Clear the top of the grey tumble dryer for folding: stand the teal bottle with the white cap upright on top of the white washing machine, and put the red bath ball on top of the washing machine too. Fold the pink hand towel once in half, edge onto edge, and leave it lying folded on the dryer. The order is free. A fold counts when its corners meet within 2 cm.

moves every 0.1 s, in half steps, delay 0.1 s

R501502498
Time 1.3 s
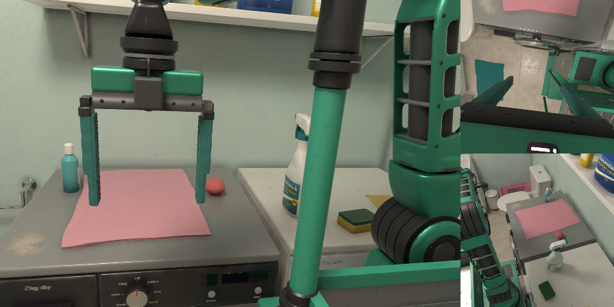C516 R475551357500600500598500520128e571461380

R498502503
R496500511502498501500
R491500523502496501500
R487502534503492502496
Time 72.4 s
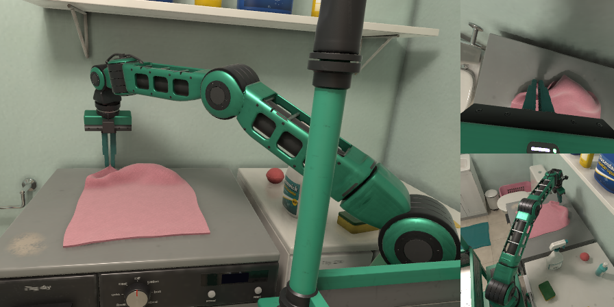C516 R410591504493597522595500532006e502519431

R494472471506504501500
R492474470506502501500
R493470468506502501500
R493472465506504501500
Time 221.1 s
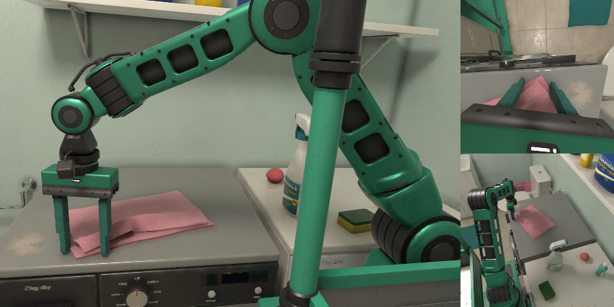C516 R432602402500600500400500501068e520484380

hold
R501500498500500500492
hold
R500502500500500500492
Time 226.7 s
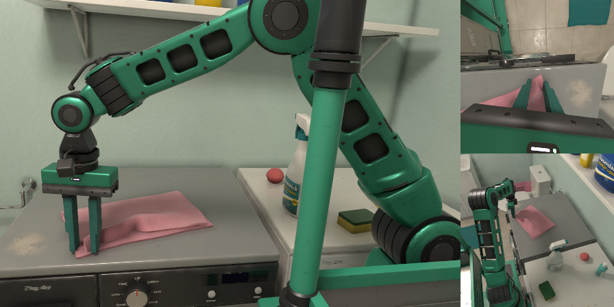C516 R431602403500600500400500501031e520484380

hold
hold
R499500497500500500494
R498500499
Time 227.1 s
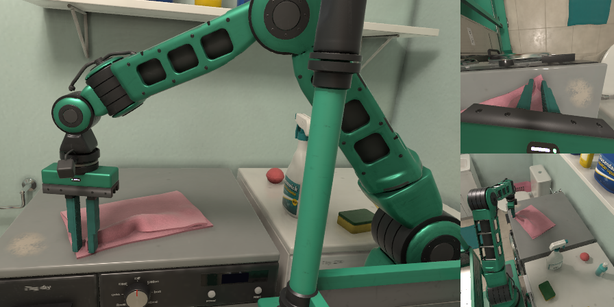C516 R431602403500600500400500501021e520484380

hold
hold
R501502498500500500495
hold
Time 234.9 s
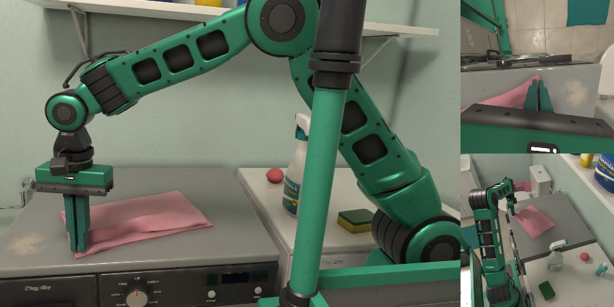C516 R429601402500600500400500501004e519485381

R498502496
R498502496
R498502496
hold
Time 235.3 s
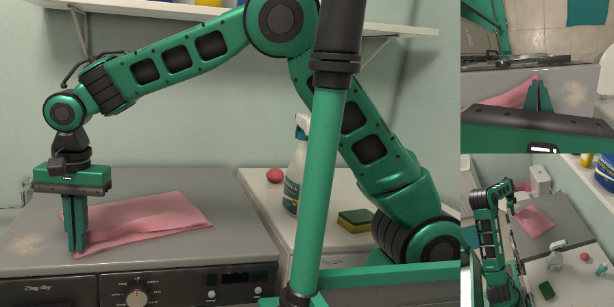C516 R428601402500600500400500501004e519485380

R499502497
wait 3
R501498498
R500494500
R500490500
R500490500
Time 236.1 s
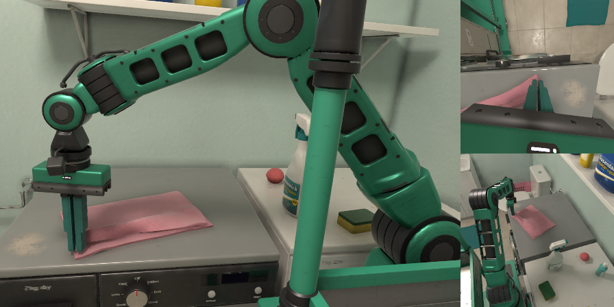C516 R428600402500600500400500501004e519485381

R501490498
R500490500
R500488500
R500490500
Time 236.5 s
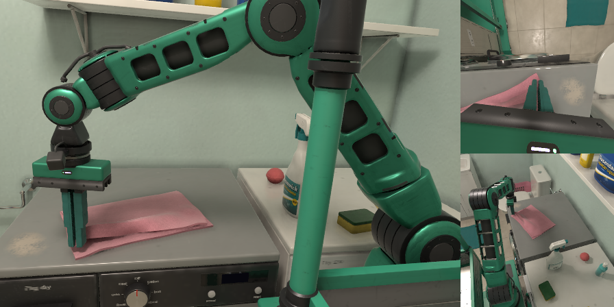C516 R428598402500600500400500501004e519485381

R501492498
R501496498
hold
hold
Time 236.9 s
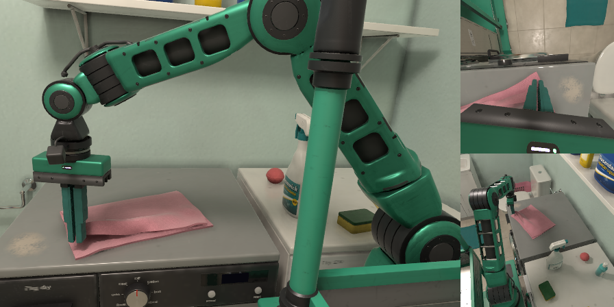C516 R428596402500600500400500501004e520484381

hold
R499498497
R499496497
R498492499
R500488500
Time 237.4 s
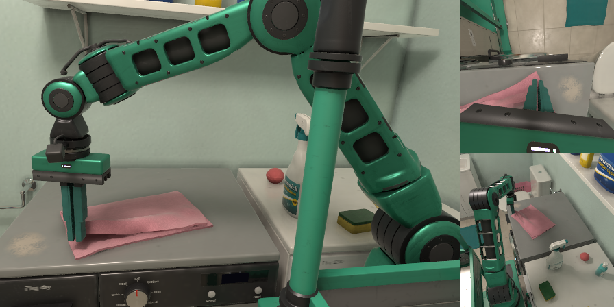C516 R428595402500600500400500501004e520484381

R501488498
R499490497
R499490497
R498490499
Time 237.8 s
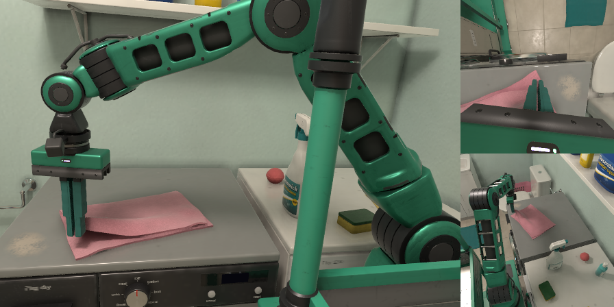C516 R428593403500600500400500501004e521483382

R498492499
R500496500
R501498498
hold
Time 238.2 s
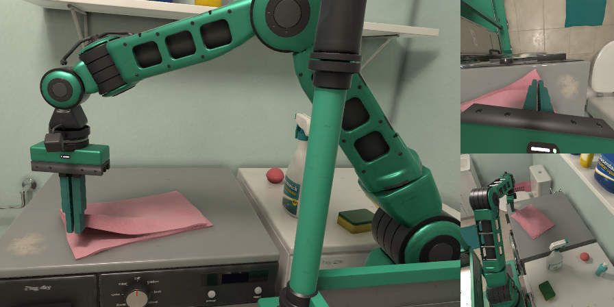C516 R427591403500600500400500501004e521483382

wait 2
R500506496
R500512496
R501516494
R501518494
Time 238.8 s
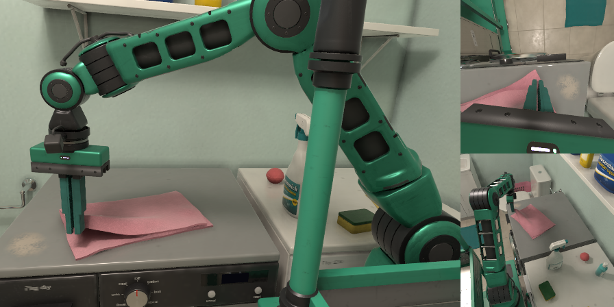C516 R427592403500600500400500501004e521483382

R501520494
R501522494
R501520494
R500520496
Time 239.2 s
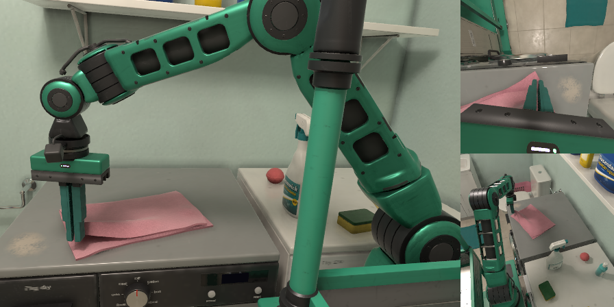C516 R427596402500600500400500501004e520484381

R500520496
R500518496
R499514497
R499512497
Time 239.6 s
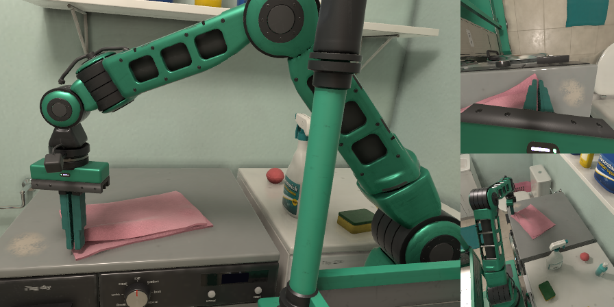C516 R427599401500600500400500501004e519485381

R501508498
R502506497
R501504498
hold
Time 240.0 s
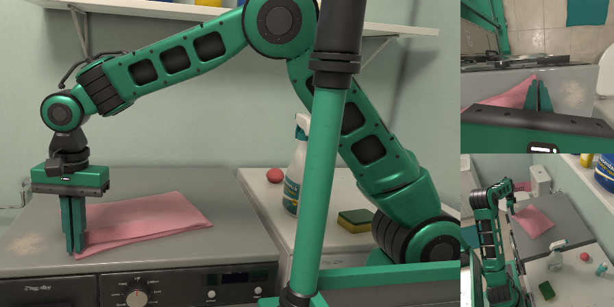C516 R427601401500600500400500501004e518486381

hold
hold
R501502498500500500505
hold
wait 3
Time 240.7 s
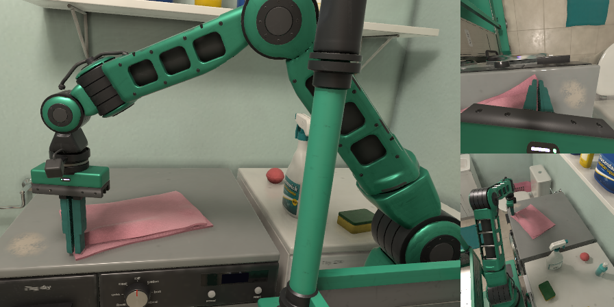C516 R427601401500600500400500501009e518486381

hold
R499500497500500500507
hold
hold
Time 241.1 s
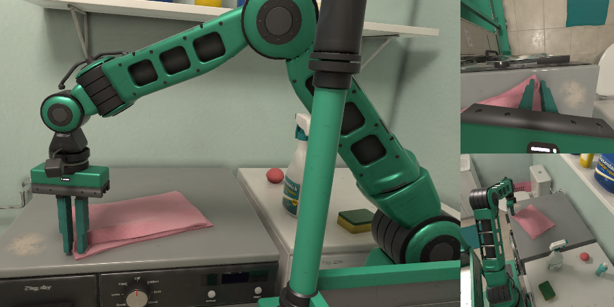C516 R427601401500600500400500501016e518486381

hold
R500502496501500498508
hold
hold
hold
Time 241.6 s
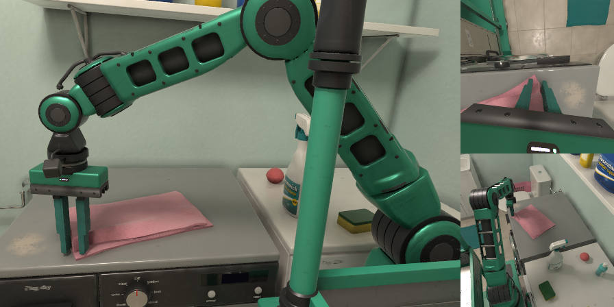C516 R427601401500600500400500501024e517486381

R501500498502500501509
hold
hold
hold
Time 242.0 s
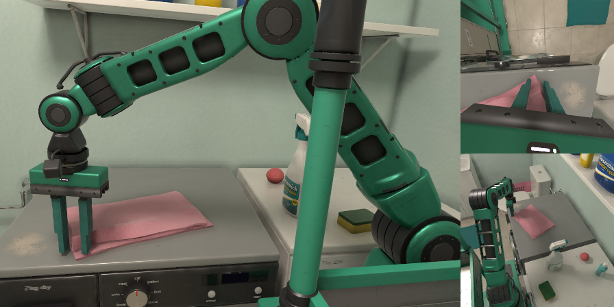C516 R427601401500600501400500501033e518486380

R501500498500500500510
hold
hold
hold
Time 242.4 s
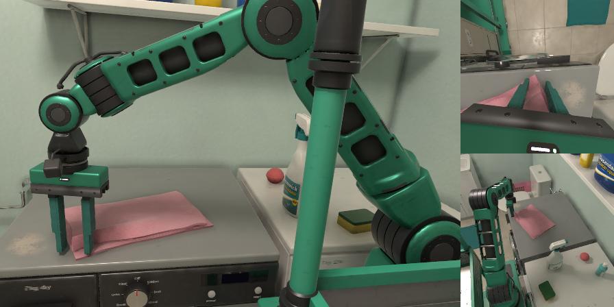C516 R427601401500600500400500501043e518486380

R499498497500500500510
R499496497
R501492498500500500507
R501488498
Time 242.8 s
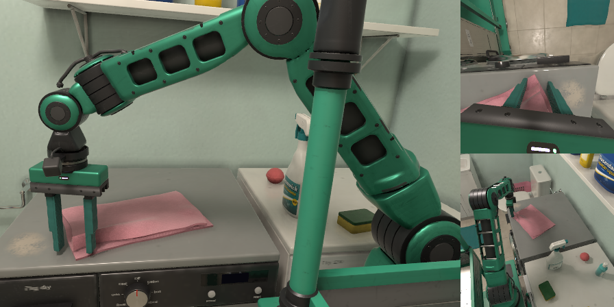C516 R427600401500600500400500501060e518486380

R501482498500500500504
R499480497
R499480497
R502484497
